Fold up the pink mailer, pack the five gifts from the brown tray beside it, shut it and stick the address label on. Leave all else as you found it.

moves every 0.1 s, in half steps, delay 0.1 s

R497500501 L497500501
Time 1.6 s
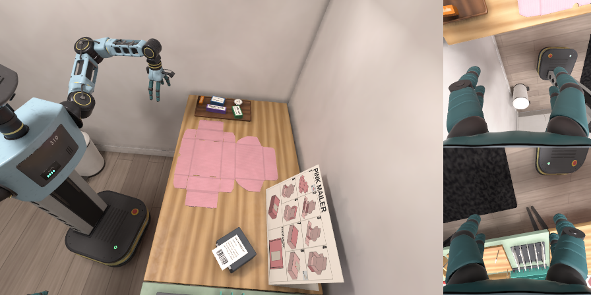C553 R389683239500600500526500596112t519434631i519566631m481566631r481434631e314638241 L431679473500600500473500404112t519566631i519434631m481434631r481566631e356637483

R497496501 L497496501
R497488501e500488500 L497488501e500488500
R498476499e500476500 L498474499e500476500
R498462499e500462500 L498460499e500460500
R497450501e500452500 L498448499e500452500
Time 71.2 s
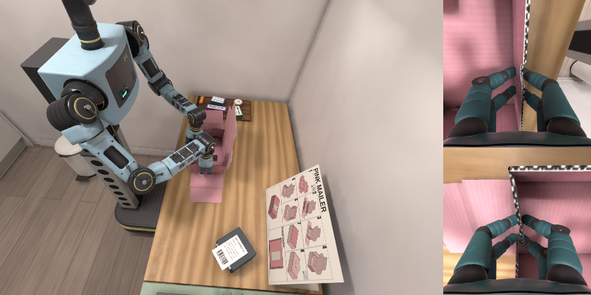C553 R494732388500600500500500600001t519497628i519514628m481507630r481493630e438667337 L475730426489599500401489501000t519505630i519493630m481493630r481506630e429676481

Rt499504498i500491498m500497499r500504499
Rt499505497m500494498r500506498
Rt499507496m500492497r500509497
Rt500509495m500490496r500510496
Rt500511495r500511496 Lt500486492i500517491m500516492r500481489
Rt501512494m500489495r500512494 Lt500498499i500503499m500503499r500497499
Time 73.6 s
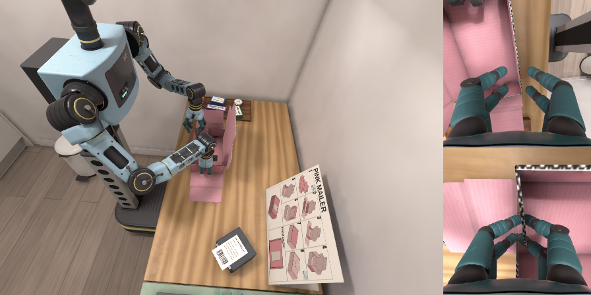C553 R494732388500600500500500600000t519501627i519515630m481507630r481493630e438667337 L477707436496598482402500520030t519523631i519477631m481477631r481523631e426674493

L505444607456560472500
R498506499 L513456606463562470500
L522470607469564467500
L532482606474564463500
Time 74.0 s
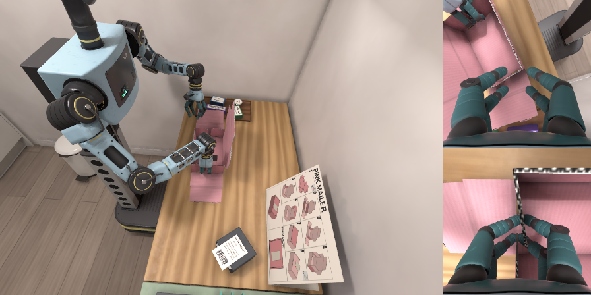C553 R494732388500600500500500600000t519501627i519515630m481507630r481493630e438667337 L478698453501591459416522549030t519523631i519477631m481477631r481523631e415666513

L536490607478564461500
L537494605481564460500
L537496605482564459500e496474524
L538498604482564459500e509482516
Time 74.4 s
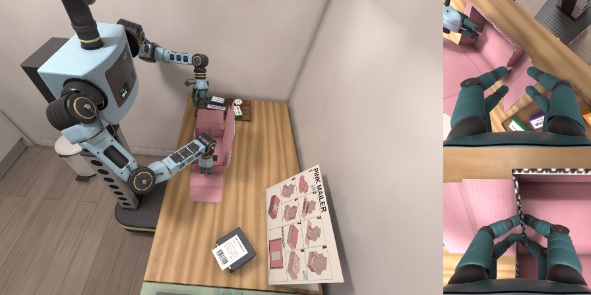C553 R494732388500600500500500600000t519501627i519515630m481507630r481493630e438667337 L484696471503585447446546570030t519523631i519477631m481477631r481523631e410657523

L538498604482564459500e519486511
L537498602483564457500
L533498590484556463500
L521498558491538474500
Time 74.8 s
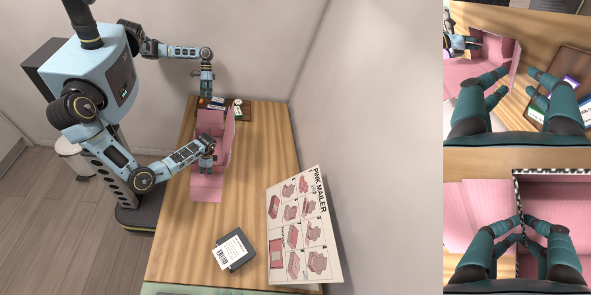C553 R494732388500600500500500600000t519501627i519515630m481507630r481493630e438666337 L490696488501578437486562577030t519523631i519477631m481477631r481523631e412654526

hold
hold
hold
hold
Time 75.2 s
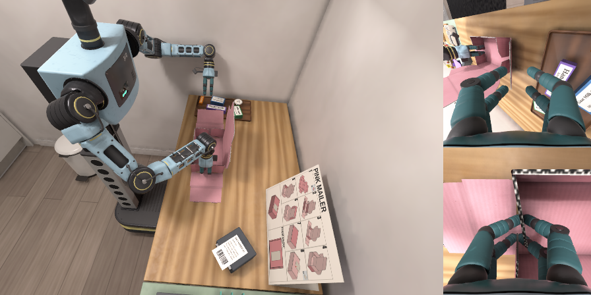C553 R494732388500600500500500600000t519501627i519515630m481507630r481493630e437666337 L492696494499576435501565576030t519523631i519477631m481477631r481523631e416653526

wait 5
Lt500501501i500499500m500499500r500501501
Lt500510503i500490502m500490502r500510503
Lt500523503i500475503m500475503r500525503
Lt500534501i500464501m500464501r500532501
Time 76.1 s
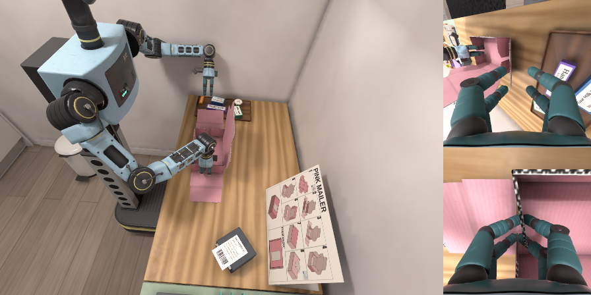C553 R494732388500600500500500600000t519501627i519515630m481507630r481493630e438666337 L492696494499576435501565576035t519526632i519475632m481475632r481525632e416653526

Lt500532498i500469499m500469499r500532499
Lt500521497i500477497m500477497r500524497
Li500488497m500488497r500514497
hold
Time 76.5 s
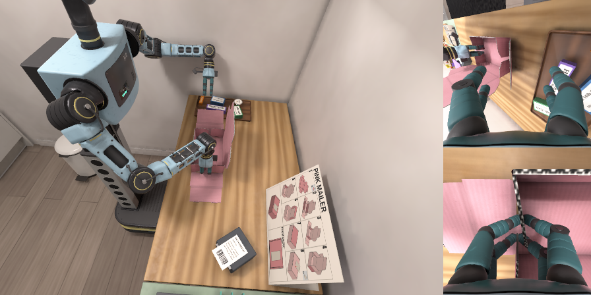C553 R494732388500600500500500600000t519501627i519515630m481507630r481493630e438666337 L492696494499576435501565576106t519562632i519440633m481440633r481560633e416653526

hold
L505522493497500501500t500491500i500509500m500508500r500491500
L511546491496502499500t500489500i500512500m500512500r500488500
L517566490493502500500t500490500i500511500m500511500r500488500
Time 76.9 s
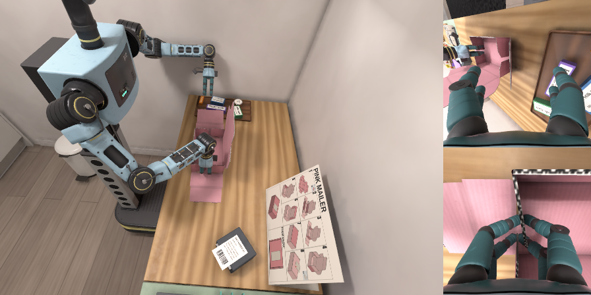C553 R494732388500600500500500600000t519501627i519515630m481507630r481493630e438666337 L492697494499576435501565576111t519563632i519436631m481436631r481564631e416653526

L518572491493500500500t500490499i500510499m500510499r500490499
L517572490493500500500t500490499i500510499m500510499r500489499
L517572490493500500500t500490496i500511496m500511496r500489495
L514570483488500499500t500488488i500512489m500512489r500488488
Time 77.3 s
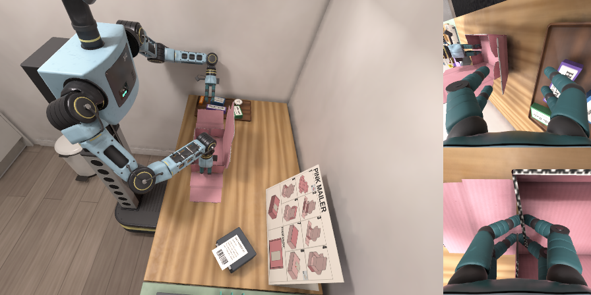C553 R494732388500600500500500600000t519501627i519515630m481507630r481493630e437666337 L495708492498573431501569573083t519549631i519450631m481450631r481550631e421657522

L511566473481500499500t500483482i500517483m500517483r500483482
L507558458471500500500t500488490i500512492m500512492r500489493
L500550447466500501500t500495499i500511497m500511497r500489497
L498530436473498501500t500497496i500504494m500504494r500496495
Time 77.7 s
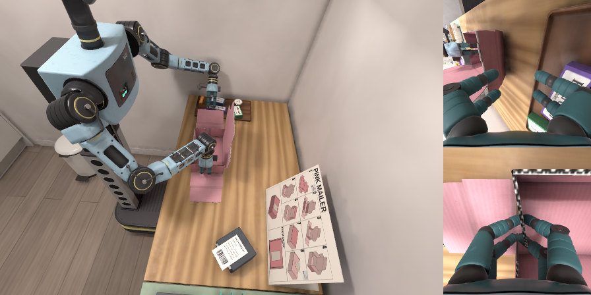C553 R494732388500600500500500600000t519501627i519515630m481507630r481493630e437666337 L498719488498565424501576565047t518531616i519467618m481467618r481532618e427662515

L497512426t500498495
L496496420
L495494419500500500500t500497499i500504498m500504498r500495498
L496488427t500492496i500512495m500512495r500488494
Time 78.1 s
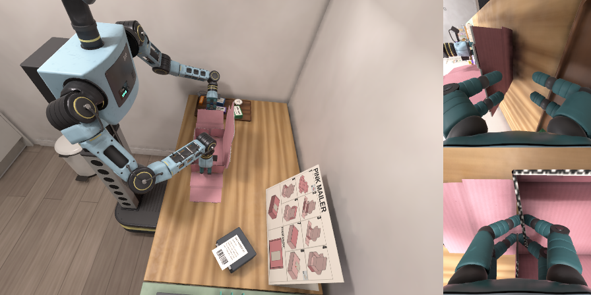C553 R494732388500600500500500600000t519501627i519515630m481507630r481493630e438666337 L498722477498556417501583556040t519528613i519472613m481471613r481529614e428665510

L498480436503500499500t500501500i500500499m500500499r500500499
L496476442506500499500t500503500m500497500
L495476443
L496488439506500499500
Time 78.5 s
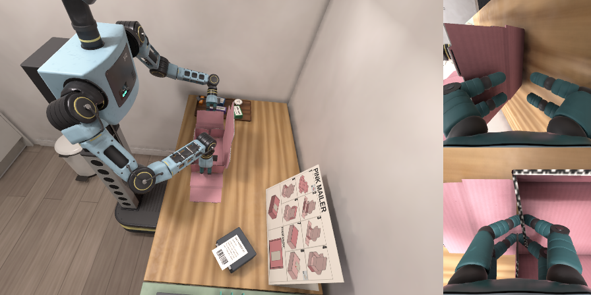C553 R494732388500600500500500600000t519501627i519515630m481507630r481493630e438666337 L497720466498557418501582557035t519526612i519475611m481475611r481525611e425668508

L496502432506500499500
L497512426506500499500
L497518423507500500500m500499500
L496516427517500500500
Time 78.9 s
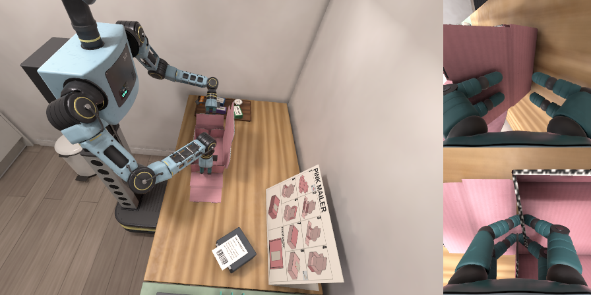C553 R494732388500600500500500600000t519501627i519515630m481507630r481493630e438666337 L497720455498560420501580560039t519528612i519472612m481473612r481528612e423669505

L497512433529500500500
L497512452539500500500i500499501m500498501
Rt499498500m500495498r500505498 L495514468544500499500
Rt499497500m500493497r500507497 L496518481546500497500i500496503m500496503
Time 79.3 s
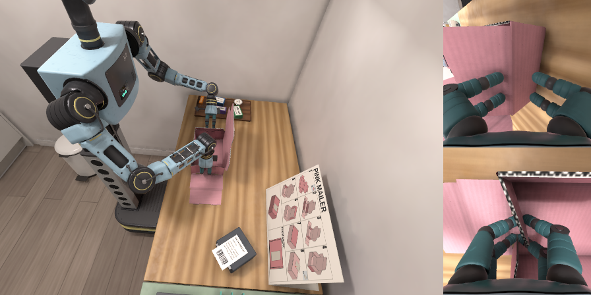C553 R494733387500600500500500600000t519501627i519515630m481507630r481493630e438666337 L497722445498570429501572570037t519528612i519475610m481475610r481528612e425671502

Rt499497499m500491496r500510496 L496518488547500498500m500496503
Rt500501497m500489494r500512494 L497520493547500498500m500496502
Rt500506497m500488494 L498518496547500498500i500498501m500497502
Rt501510496 L498518496547502498500i500499501
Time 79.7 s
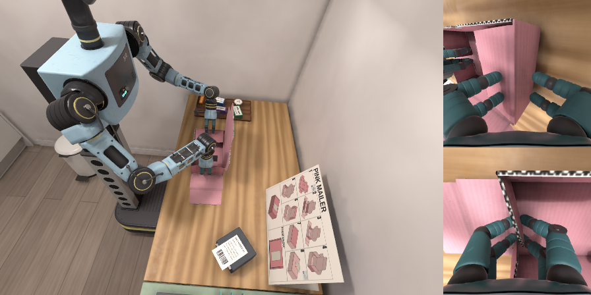C553 R494733388500600500500500600000t518495627i519511629m481507630r481493630e438666337 L497726443499587451501549587040t519528612i519471613m481472612r481528612e429670501

L498518496547502498500
Rt501505500m500497499r500504499 L498520499548500501500i500499500
Rt500506500m500495498r500507497 L497520501548500501500
Rt500507499m500492497r500509496 L499520502549500499500
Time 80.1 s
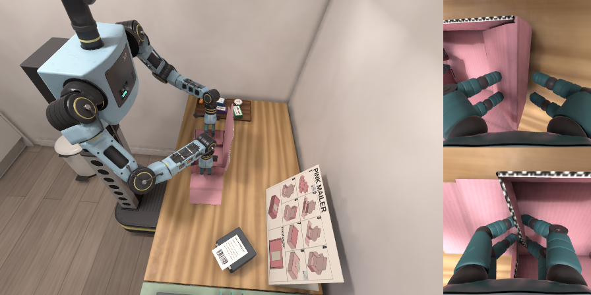C553 R494733387500600500500500600000t519498628i519513629m481507630r481492630e438666337 L497728443499596472502528596040t519528612i519471613m481471613r481528612e432670499

Rt500509497m500490496r500511495 L499518502546500497500i500499500
Rt501510495m500489495r500512494 L498514503533500498500
Rt501509494m500488494 L498506503m500499500
hold
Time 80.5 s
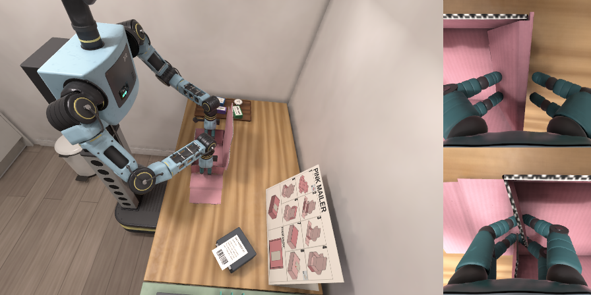C553 R494733388500600500500500600000t518501629i519515630m481507630r481493630e438666337 L497731443500600497502503600040t519528612i519472612m481471613r481528612e437670493

Li500499501m500500499
hold
Lm500500499
L498508503502500501500t500497497i500499500m500499500r500497497
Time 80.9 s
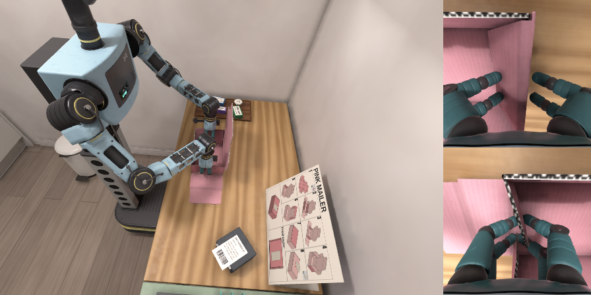C553 R494733388500600500500500600000t519501628i519516630m481507630r481493630e437667337 L497731444500600499502501600040t519528612i519472613m481471613r481528612e438670493

L498516506504500501500i500501500
L500524507506500499500t500497498i500501500m500500501
L500528510506500499500t500496499i500500501r500496499
L500530510506500499500t500495500i500499500r500495500
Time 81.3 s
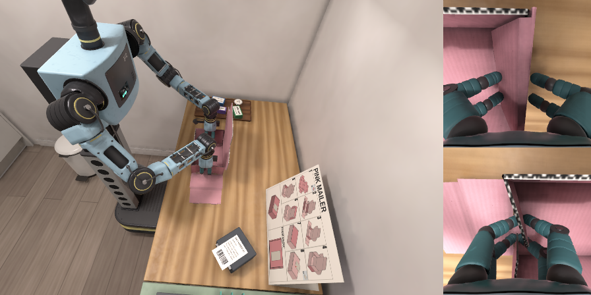C553 R494733388500600500500500600000t519501628i519516630m481507630r481493630e437666337 L497733444500600502502499600037t519525609i519472612m481471613r481525609e438670492

L500530510506502499500t500495500i500499500r500495500
L500526507506502499500t500495500i500501500r500495500
Lt500495500i500501500r500495500
Lt500495500i500500501r500495500
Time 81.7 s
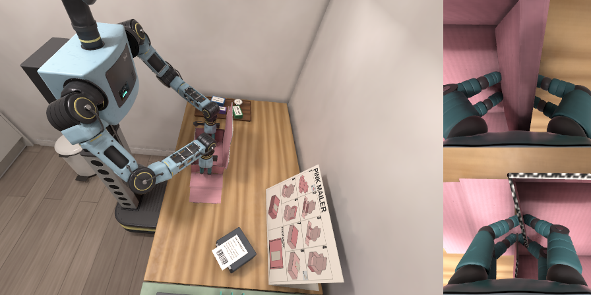C553 R494733388500600500500500600000t519501627i519516630m481507630r481493630e437666337 L497738445500600505503495600030t519518609i519472612m481471614r481519609e439670491

Lt500495500i500500501r500495500
L499504504496500499500t500495500i500500501r500495500
L498504503487500501500t500501500r500495500
L499504502480500501500t500497497i500508497m500508497r500495496
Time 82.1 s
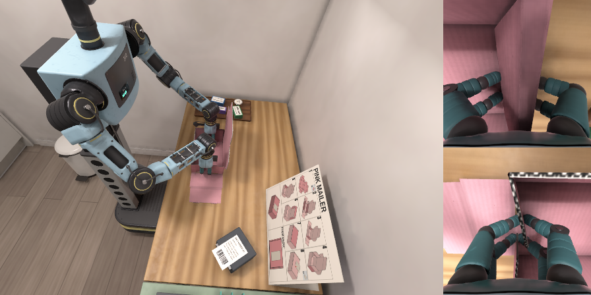C553 R494733388500600500500500600000t519501627i519516630m481507630r481493630e438666337 L497738446500600504503496600026t519514610i519471613m481470614r481514609e439670491

L499504502476500500500t500493494i500517492m500517492r500490492
L498502499476500500500t500489492i500522487m500523488r500486488
L498500499474500499500t500491494i500519489m500519490r500487490
L499498497478500500500t500494496i500515492m500514492r500490493
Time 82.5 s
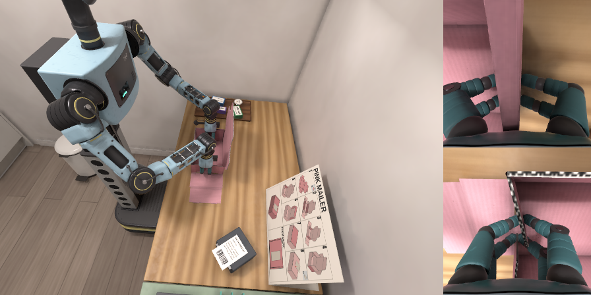C553 R494733388500600500500500600000t519501627i519516630m481507630r481493630e438667337 L497739446500600491503509600012t519509605i519480609m481480610r481509605e436670494

L498498496486500500500t500493498i500508493m500507492r500489496
Lt500492498i500507494m500506493
Lm500506494r500489496
hold
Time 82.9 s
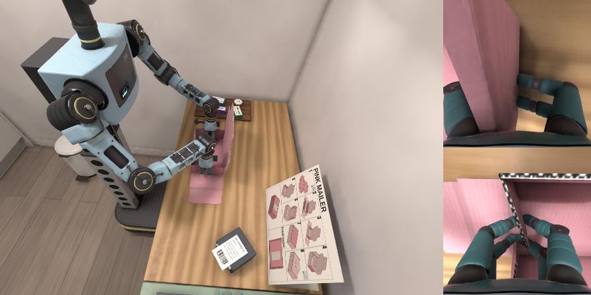C553 R494733388500600500500500600000t519501628i519516630m481507630r481493630e437667337 L497739445499599484502516599004t519505605i519485607m481485608r481505604e435670496

Lr500490495
Lt500493496
hold
L499496497496500499500t500494497i500507494m500506494r500492496
L499498497503500499500t500496498i500505496m500503496r500494498
L499500497513500499500t500497499i500503497m500501498r500496499
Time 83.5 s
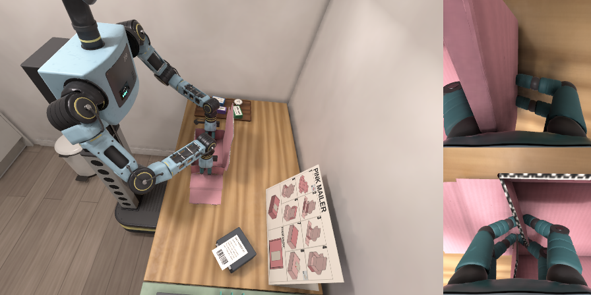C553 R494733387500600500500500600000t519501628i519516630m481507630r481492630e437666337 L497739445499599485502515599004t519504606i519484607m481484608r481504605e435670495

L501500496520500499500t500498499i500502498m500500498r500497500
L499502494524502500500t500499500i500501499m500500499r500498500
L499506494520502499500i500501499m500500499r500499500
L498512496514500500500i500501499
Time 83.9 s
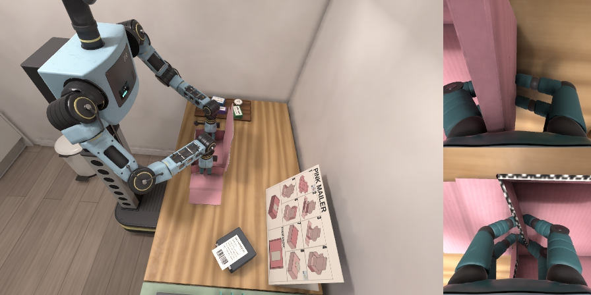C553 R494733387500600500500500600000t519501628i519516630m481507630r481492630e437666337 L498740446500600495502505600005t519504606i519482607m481482608r481503605e437670493

L498516496510500500500i500500499m500499500r500499500
L498520496
L498518496499500502500m500499501
L496518495492500502500t500500501m500501499
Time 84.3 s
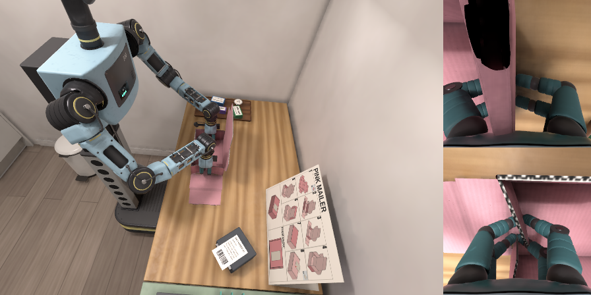C553 R493733387500600500500500600000t519501628i519516630m481507630r481492630e438666337 L498740446500600501503499600006t519504606i519482607m481481608r481504605e438670491

L496516495492500502500m500501499r500500501
hold
Lt500500501
hold
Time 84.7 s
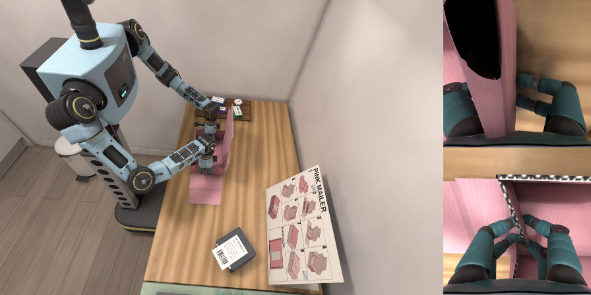C553 R493733387500600500500500600000t519501628i519516630m481507630r481492630e438666337 L498741446500600496503504600006t519504606i519482607m481481607r481504605e438670492

hold
Rt500504498i500495499m500499500r500502500
R501498506t500499500i500499500m500499500r500499500 L497510498504500501500
R511492530501504496500t500498500i500502500m500502500r500498500 L497508498507500500500
R523488555500506490500t500496500i500504500m500504500r500496500 L497506498509500501500t500498500i500502500r500498500
R530488569500506486500t500486501i500511500m500511500r500490500 L497506498507500500500
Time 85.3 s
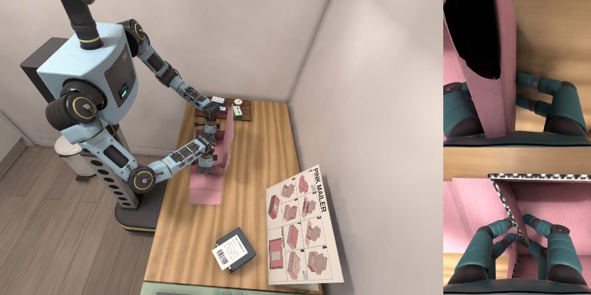C553 R494732390501600500501500600003t519498628i519517630m481508630r481489631e438666338 L498741445500600497503503600007t519504607i519481607m481481607r481504606e438670492

R529492571500504483500t500475502i500522500m500519501r500480500
R532498560500502483500t500474501i500515500r500479499 Lm500501499r500498500
R536500551500500483500i500506500r500482498
R541500540t500495501i500496500r500488498
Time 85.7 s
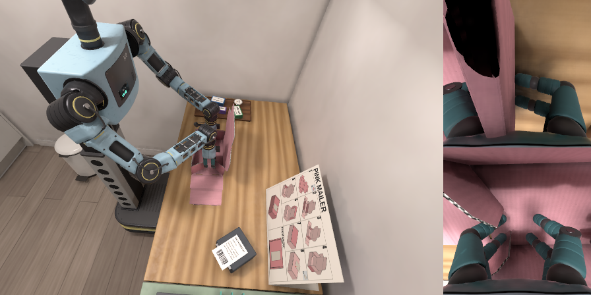C553 R500731401509600499503500600046t519473630i519534631m481525631r481470631e441666346 L498740446500600498502502600006t519503607i519481607m481481607r481503606e438670492

R541500528i500499500m500497499r500496499
R534498518t500507500i500491499m500488497r500513499
R522492507t500513497i500483496m500481494r500525497
R492462494t500516496i500477494m500480493r500530494
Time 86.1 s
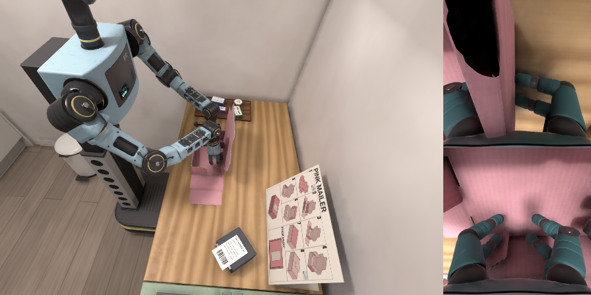C553 R506732406513599499503500600039t519473631i519529630m481521630r481468630e445664353 L498740446500600498502502600006t519503607i519481607m481481607r481503606e438670491

R467426480t500496501i500502501m500511502r500499502
R457398464503500502500i500510503r500489504 Li500503499m500501500
R458394447505500506500m500518505r500482505
R466418421513500509500r500487503
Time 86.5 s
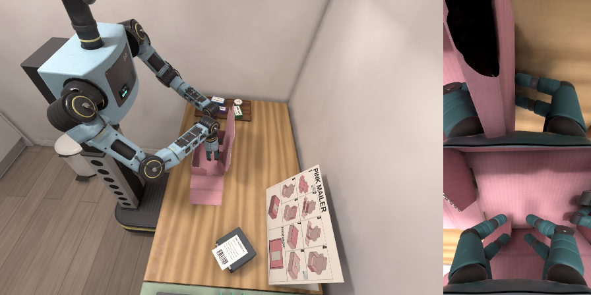C553 R501717402513599501503499600036t519473631i519525631m481525631r481473631e443665344 L498740446500600498502502600006t519503607i519481607m481481607r481503606e438670491

R473446394519498511500r500496500
R473470373525498510500m500501500r500501499
R474478364528498509500r500504499
R474482361529498510500
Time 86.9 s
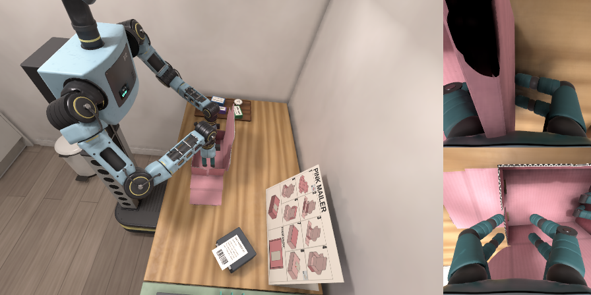C553 R497710384508599514503486599040t519472631i519528631m481528631r481470631e435664327 L498740446500600498502502600006t519503607i519481607m481481607r481503606e438670492

R475482362529498510500
R475482362529498510500 L497508498t500499500
R477484371528498509500
R484488407
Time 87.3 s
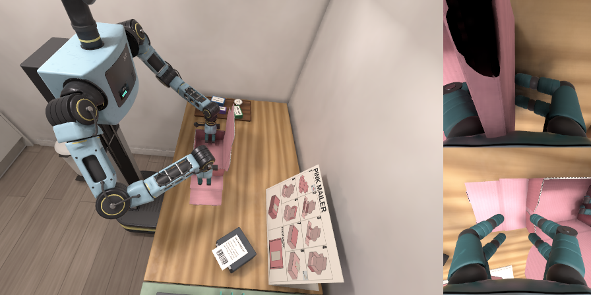C553 R494707364503596528503472596040t519472631i519528631m481528631r481472631e426660314 L498741446500600498502502600006t519503607i519481607m481481607r481503606e438670492

R490492450 Lr500498499
R497496483503500502500
hold
R500500500
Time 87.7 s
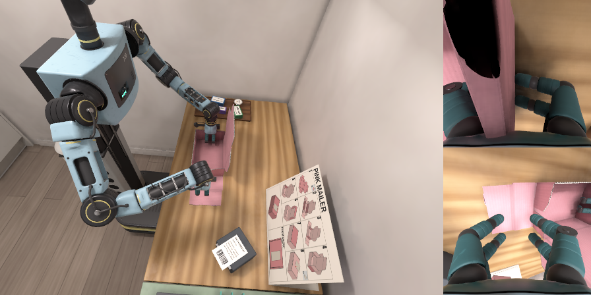C553 R492706355501594534503466594040t519472631i519528631m481528631r481472631e421656307 L498741445500600498502502600006t519503607i519481607m481481607r481503606e438670491

hold
Rt500498501i500502501m500502501r500498501
Rt500489502i500511502m500511502r500489502
Rt500476503i500525503m500525503r500476503
Rt500468500i500533500m500529501r500468500 Li500503498
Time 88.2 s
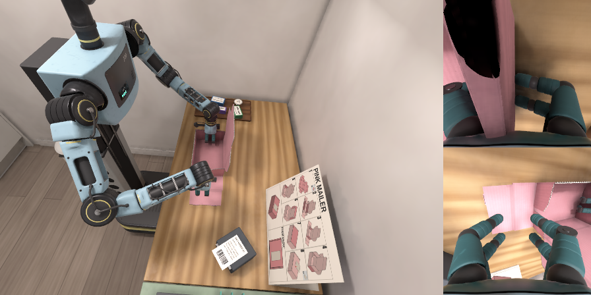C553 R492706355501594534503466594046t519469632i519530632m481530632r481469632e421656307 L498741445500600498502502600006t519503607i519481607m481481607r481503606e438670491

Ri500528498m500529497r500472497
Rt500484497i500518497m500519497
Rr500491498
Rm500504499r500496499
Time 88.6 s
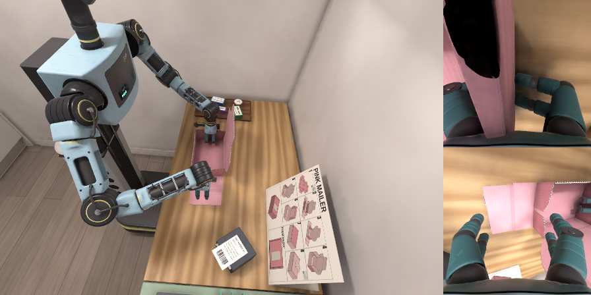C553 R492706355501594534503466594109t519437632i519562632m481562632r481438632e421656307 L498741445500600498502502600006t519503607i519481607m481481607r481503606e438670491

hold
R500504483497500501500t500512500i500489500m500488500r500512500 Lt500497497i500507496m500505497r500495496
R501510452493500500500 Lt500494495i500512492m500511494r500490492
R504516423490500500500t500510499i500490499m500489499r500511499 Lt500493494i500514490m500513492r500489490
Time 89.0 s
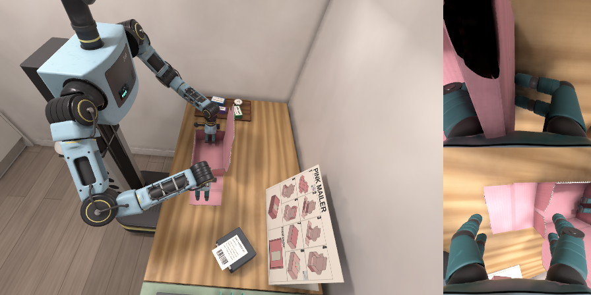C553 R492707354501594534503466594105t519440632i519561632m481561632r481440632e421656307 L498741445500600498502502600005t519503607i519482607m481481607r481502606e438670491

R505518404488500499500t500510499i500491499m500490499r500510499
R506524402487500501500t500511499i500490500m500490500r500511499 L497498501r500490491
R504534409487500501500t500512494i500489497m500488495r500512493 L497484501
R503552427486500500500t500514486i500489491m500488489r500514487 L497476501494500501500
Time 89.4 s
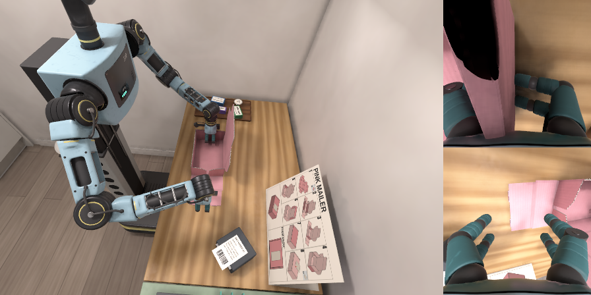C553 R494710339500596528503472596079t519454631i519549631m481548631r481453631e420653304 L498741445500600498502502600004t519502606i519482607m481482607r481502605e438670491

R500572454488500499500t500516483i500487486m500484484r500517483 L497476501480500501500
R497570479488500499500t499511489i500486486m500487487r500512489 L496482502463500501500
R496548495t500501500i500491497m500493498r500505498 L498486503453500502500
R499522516504500498500t500501497i500497495m500497495r500503496 L499488504448500501500
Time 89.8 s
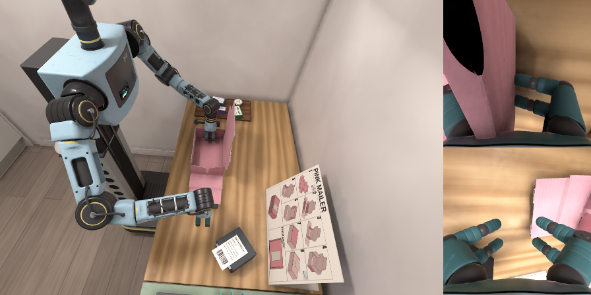C553 R494721331500598522503478598046t518471615i519533618m481531617r481470616e420653304 L497737445499599486502514599003t519502606i519482607m481482607r481502605e436670495

R500510543521500497500t501500499i500501499m500500499r500501499 L499488504448500501500
R502506564537500499500t500507496i500492496m500491496r500509496 L501490503458500501500
R501506576544500499500t500501498i500496495m500498496r500501497 L499494502473500501500
R500504585550500498500t500503498i500496498m500496498r500504498
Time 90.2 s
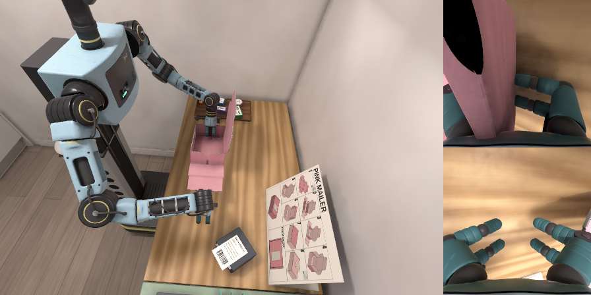C553 R494723337501594534503466594039t518473613i519528616m481526615r481474614e420655306 L498736445499592461502539592003t519502606i519483606m481483607r481502605e431670500

R500502589548500497500t500505497i500493497m500493496r500508496
R500494589548502497500t500499500i500502499m500504500r500497500
R501486588547500498500i500504499m500506500
R502482586547500498500i500508499
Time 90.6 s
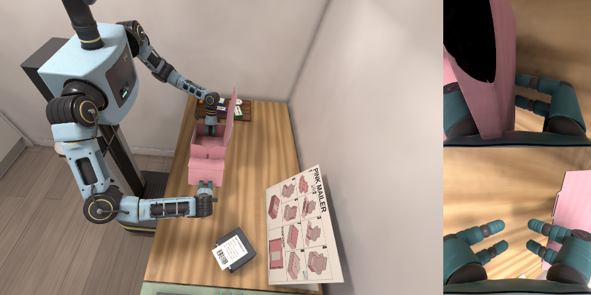C553 R495723351502581559503441581032t518475611i519523612m481523612r481477611e419660311 L498735444498590456502544590003t519502606i519483607m481483607r481502605e430670501

R501480583547500498500i500506499
R502484569540500498500r500499500 L500500500506500499500
R500490546i500503500 L497504501517500500500
R499494523i500503501 L497506498527500499500
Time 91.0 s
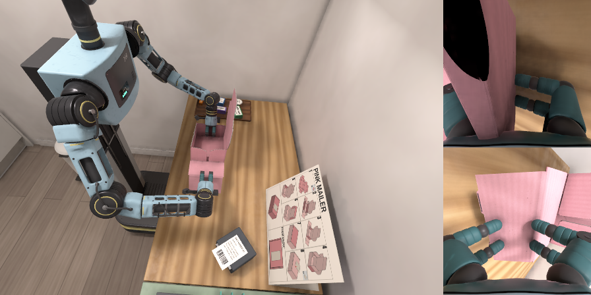C553 R495719365502563578502422563038t518472612i519526610m481525610r481472612e420665317 L498735445499592460502540592003t519502606i519483606m481483607r481502605e431670500

R498498511503500499500 L496508495537500499500
Ri500505503m500506503 L497508493543500498500
Ri500508505m500509505 L497508491546500497500
Ri500502502m500503502 L499508497546500497500i500512492m500512491r500490492
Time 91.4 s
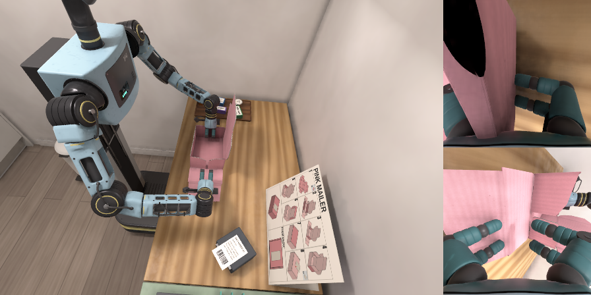C553 R495719366502561579502421561040t518472612i519528612m481528613r481472612e420665318 L497737445499598480502520598003t519502606i519483607m481482607r481502605e434670497

Rm500500499 L499510497543500498500
Ri500499499m500499499 L499512497543500498500
L499512497543500498500
L499512497544500499500
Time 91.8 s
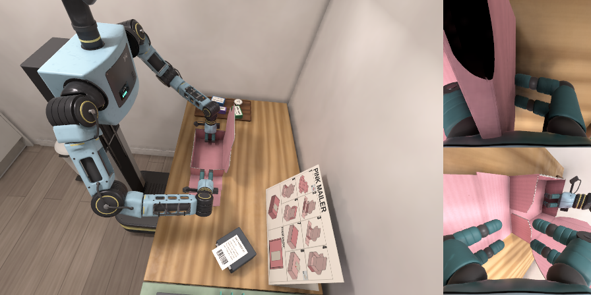C553 R495719366502562579502421562040t518472612i519528612m481528612r481472612e420665318 L498739445500600503503497600004t519502606i519483607m481482607r481502606e439670491

L499514497544500499500
L499514497540500498500i500513490
Lr500490490
Li500514490
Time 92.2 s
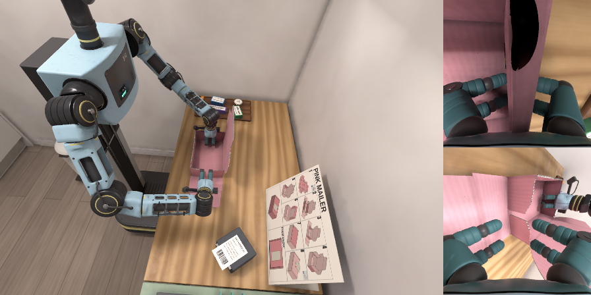C553 R495719366502562579502421562040t518472612i519528612m481528612r481472612e420665318 L498740444501598521503479598004t519502607i519482607m481481608r481501607e443670484

L496514502512500501500
Li500513491r500490489
hold
R499496494497500501500 Lt500495495i500510494m500509494r500492492
